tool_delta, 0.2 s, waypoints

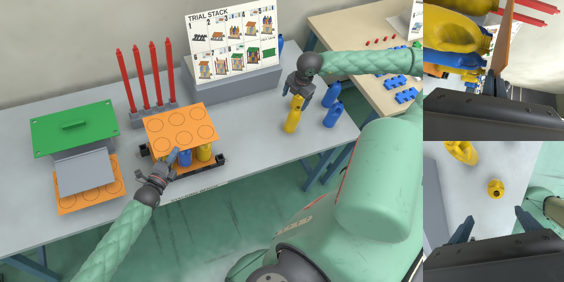R 388 1053 864, 0 100 0, 67 0 -74, 90. L -85 1043 605, 41 1 91, 0 -100 1, 2. Base. Camera 1997, 4 85 53, 100 -4 0

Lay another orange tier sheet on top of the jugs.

R530516525500500513500 L500498501500500500498 B500500500
